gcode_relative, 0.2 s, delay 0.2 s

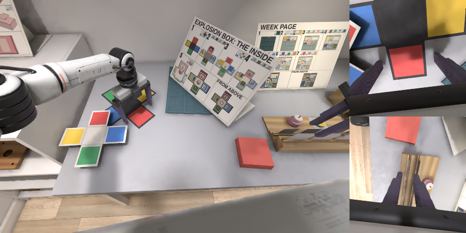R 309 -488 167, 14 -2 -99, 97 -18 14, 28. L 586 76 26, 0 0 -100, 61 -79 0, 128. Base. Head -10 54. Camera 142 -13 564, 58 -10 -81, -17 -98 0

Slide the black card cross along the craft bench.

T2 G91 G1 X-0.2 Y0.1 Z-2.2
